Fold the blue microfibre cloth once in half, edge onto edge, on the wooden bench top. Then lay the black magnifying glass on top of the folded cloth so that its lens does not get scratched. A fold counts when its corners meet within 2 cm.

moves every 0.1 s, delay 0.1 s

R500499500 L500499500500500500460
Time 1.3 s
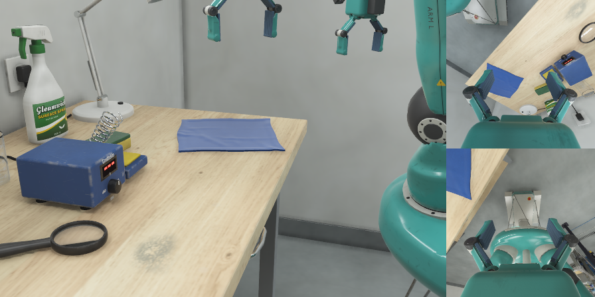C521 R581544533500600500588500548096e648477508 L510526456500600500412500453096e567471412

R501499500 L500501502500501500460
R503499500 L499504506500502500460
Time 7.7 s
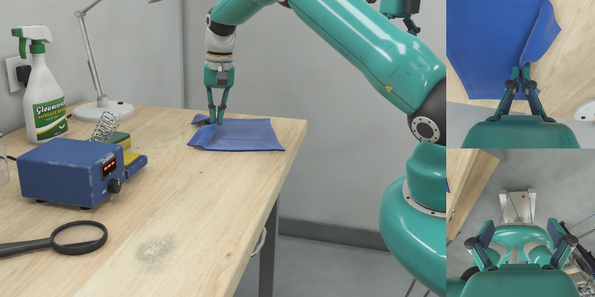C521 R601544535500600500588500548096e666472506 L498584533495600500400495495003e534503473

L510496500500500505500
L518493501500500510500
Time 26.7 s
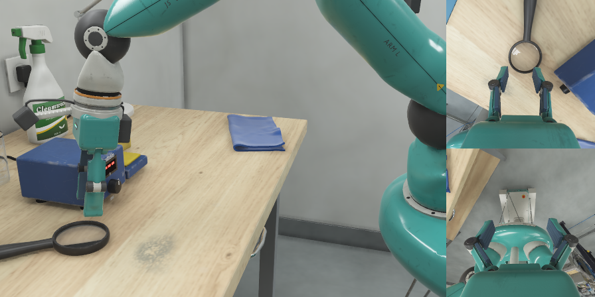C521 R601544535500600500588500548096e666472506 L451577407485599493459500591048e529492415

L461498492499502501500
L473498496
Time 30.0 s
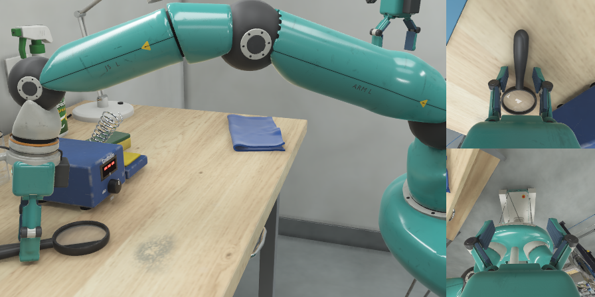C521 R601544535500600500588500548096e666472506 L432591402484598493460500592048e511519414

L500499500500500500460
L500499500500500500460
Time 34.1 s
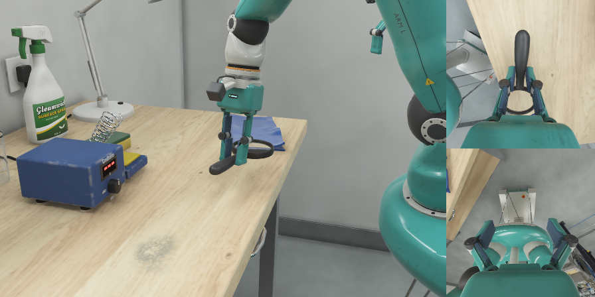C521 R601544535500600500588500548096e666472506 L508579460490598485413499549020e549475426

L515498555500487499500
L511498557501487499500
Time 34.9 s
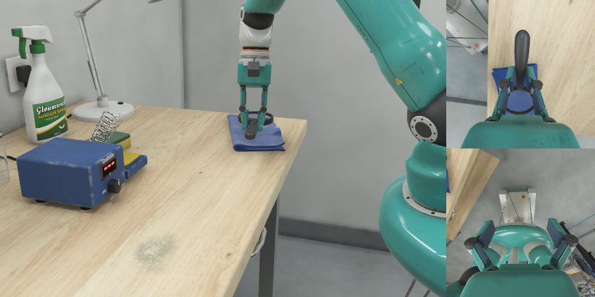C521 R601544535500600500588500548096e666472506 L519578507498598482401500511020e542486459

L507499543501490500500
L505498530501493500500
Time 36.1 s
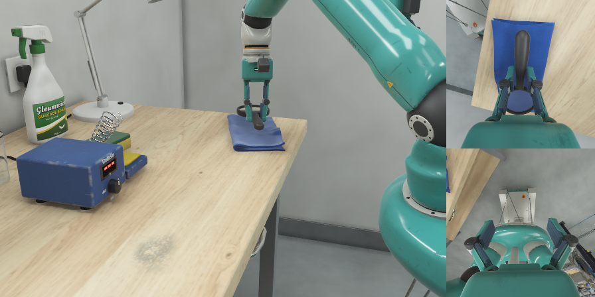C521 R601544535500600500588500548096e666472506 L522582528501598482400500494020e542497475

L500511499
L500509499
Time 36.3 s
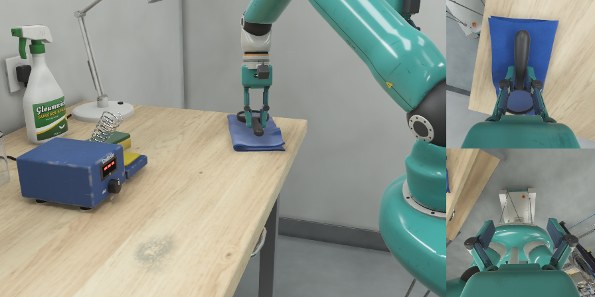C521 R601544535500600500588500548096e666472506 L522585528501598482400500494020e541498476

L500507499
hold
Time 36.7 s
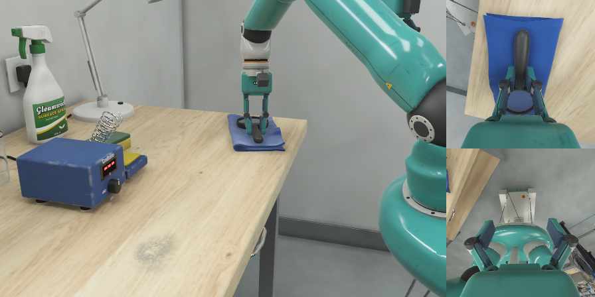C521 R601544535500600500588500548096e666472506 L522589528501598483400500494020e541499477

L501499500
hold
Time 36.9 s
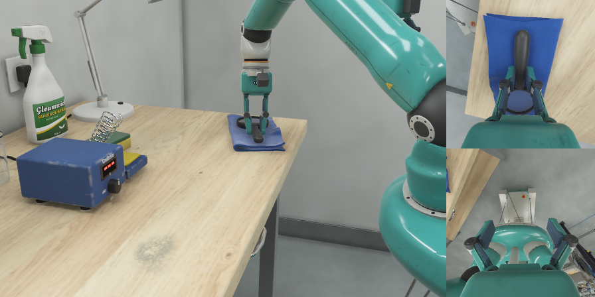C521 R601544535500600500588500548096e666472506 L522589528501598483400500494020e541499477

hold
hold
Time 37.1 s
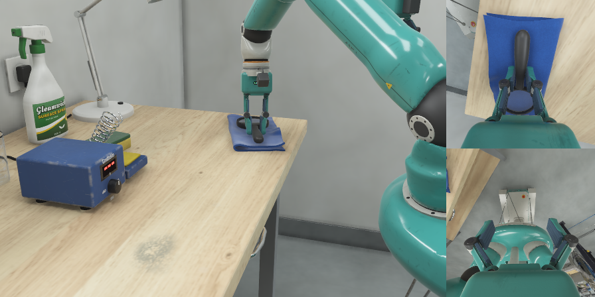C521 R601544535500600500588500548096e666472506 L522589528501598483400500494020e541499477

hold
hold
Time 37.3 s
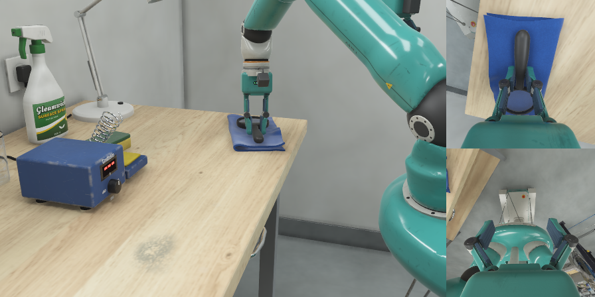C521 R601544535500600500588500548096e666472506 L522589528501598483400500494020e541499477

L501500499500500500522
hold
L500499500
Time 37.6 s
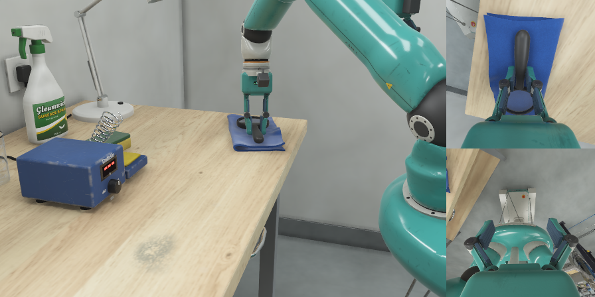C521 R601544535500600500588500548096e666472506 L522589528501598483400500494020e541499477

hold
hold
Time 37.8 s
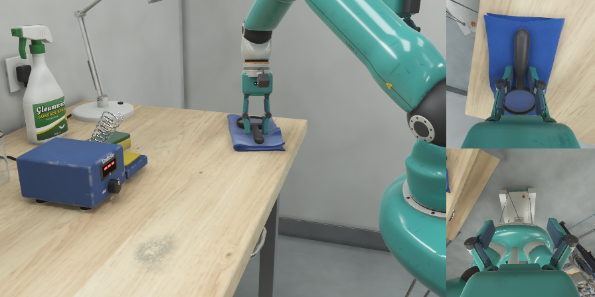C521 R601544535500600500588500548096e666472506 L522589528501598483400500494035e541499477

hold
L501496500
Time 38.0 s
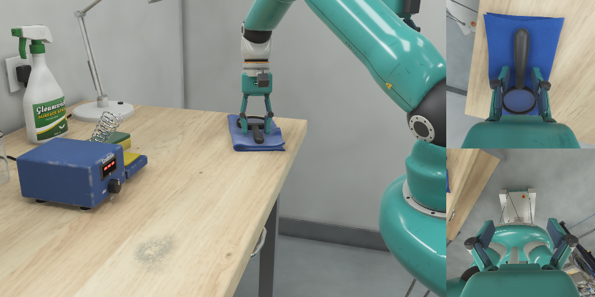C521 R601544535500600500588500548096e666472506 L522589528501598483400500494042e541499477

L501491500
L500483501
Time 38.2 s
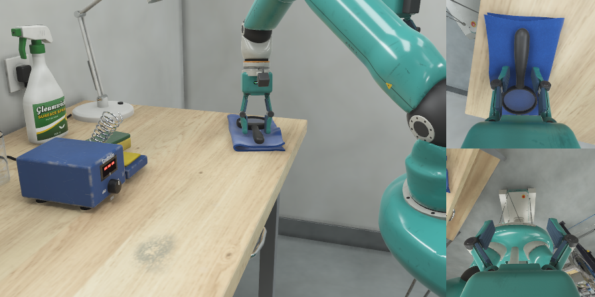C521 R601544535500600500588500548096e666472506 L522588528501598483400500494042e541499477

L500475502
L500470497
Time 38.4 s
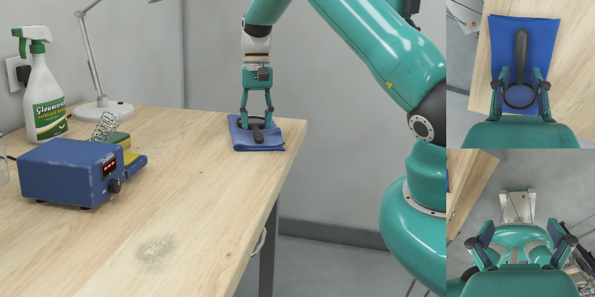C521 R601544535500600500588500548096e666472506 L522584529501598483400500494042e541498476

L501468487
L502467475
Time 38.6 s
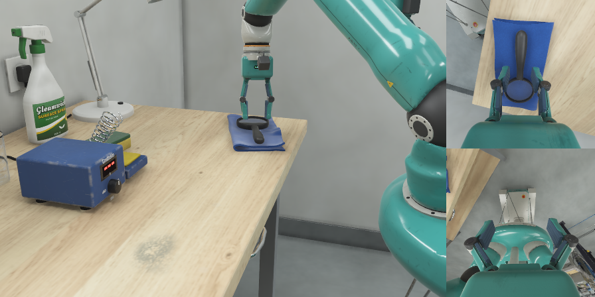C521 R601544535500600500588500548096e666472506 L522578528501599483400500494042e542496475

L502466465
L502468462
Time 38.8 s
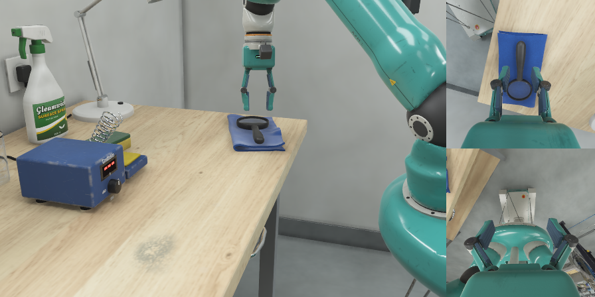C521 R601544535500600500588500548096e666472506 L522571522501599483400500494042e544491469

L502471465
L502477473
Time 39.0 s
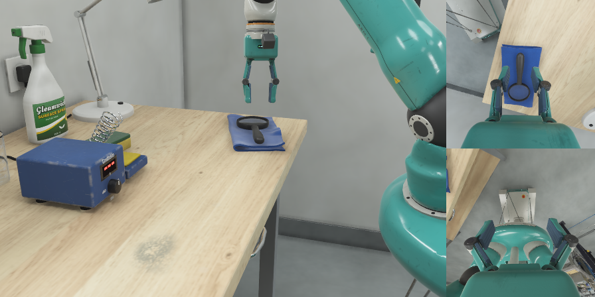C521 R601544535500600500588500548096e666472506 L523564513501599483400500494042e545485461

L501485483
L500492491
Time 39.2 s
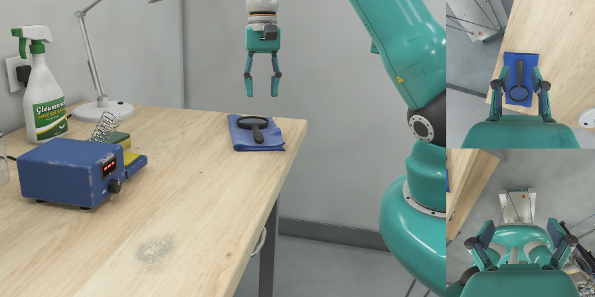C521 R601544535500600500588500548096e666472506 L523560508501599483400500494042e546481455

L500496496
hold
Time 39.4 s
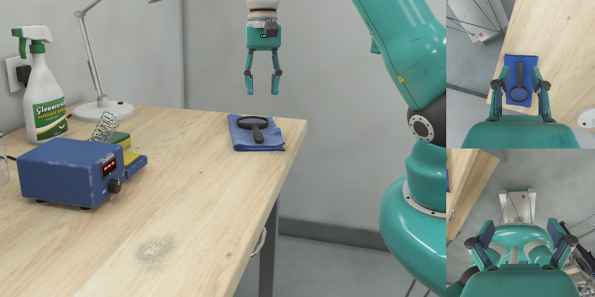C521 R601544535500600500588500548096e666472506 L523559507501599483400500494042e547480453

hold
hold
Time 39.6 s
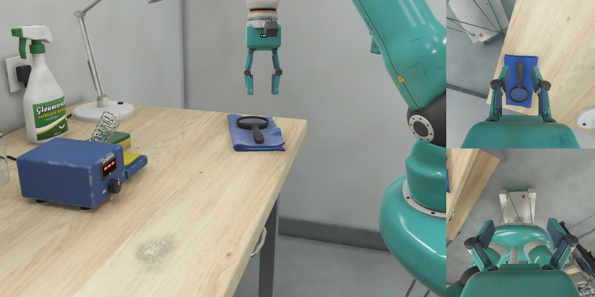C521 R601544535500600500588500548096e666472506 L523559507501598483400500494042e547480452

hold
hold
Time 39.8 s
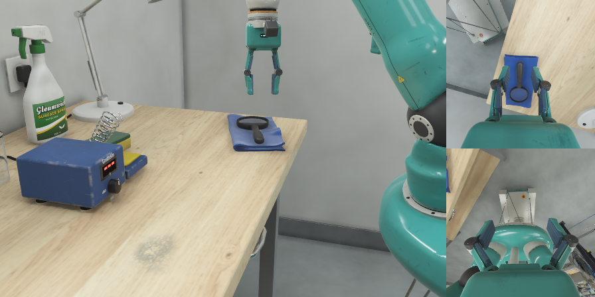C521 R601544535500600500588500548096e666472506 L523559507501598483400500494042e547480452

hold
hold
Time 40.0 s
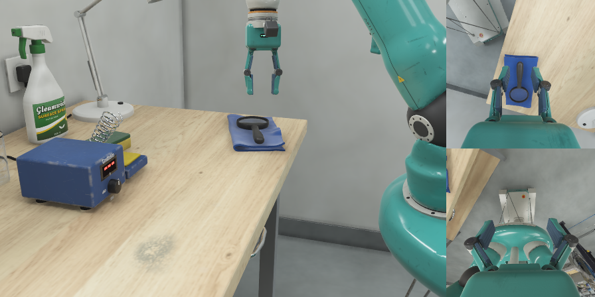C521 R601544535500600500588500548096e666472506 L523559507501598483400500494042e547480452

hold
hold
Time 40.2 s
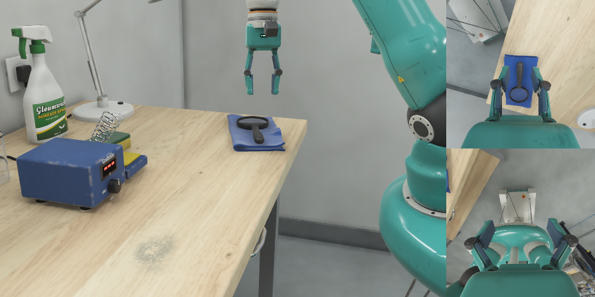C521 R601544535500600500588500548096e666472506 L523559507501598483400500494042e547480452

done
